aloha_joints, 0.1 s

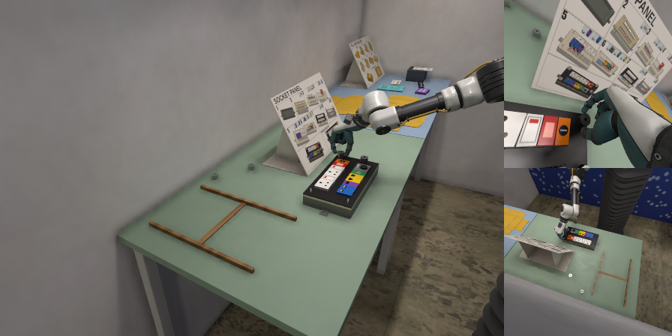R joints -12 53 70 23 -42 62, 316 -690 66, 0 0 -100, 53 -85 0, 13, tips 9 27 125, 25 66 126, 7 45 69, -10 42 62, -21 41 56. Torso joints 454. Base. Camera 667 354 599, -2 -87 -48, -100 5 -4
[-0.207, 0.928, 1.216, 0.399, -0.741, 1.081, 0.14, 0.009, 0.027, 0.125, 0.025, 0.066, 0.126, 0.007, 0.045, 0.069, -0.010, 0.042, 0.062, -0.021, 0.041, 0.056, 0.454, 0.000, 0.000, 0.000]

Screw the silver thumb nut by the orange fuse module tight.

[-0.205, 0.926, 1.214, 0.398, -0.741, 1.080, 0.03, 0.004, 0.036, 0.124, 0.029, 0.058, 0.124, 0.007, 0.045, 0.069, -0.010, 0.042, 0.061, -0.021, 0.041, 0.056, 0.454, 0.000, 0.000, 0.000]
